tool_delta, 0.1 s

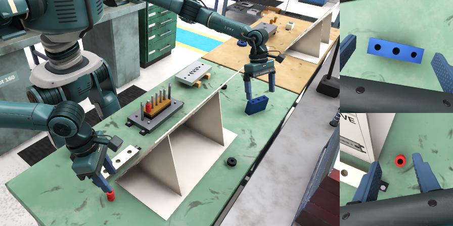R -132 559 409, 32 95 -2, -3 -1 -100, 46. L 379 557 828, 20 91 -35, -87 0 -49, 110. Base. Camera 644, 3 63 78, 100 -5 0

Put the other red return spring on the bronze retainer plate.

R494504515500500500500 L500500500
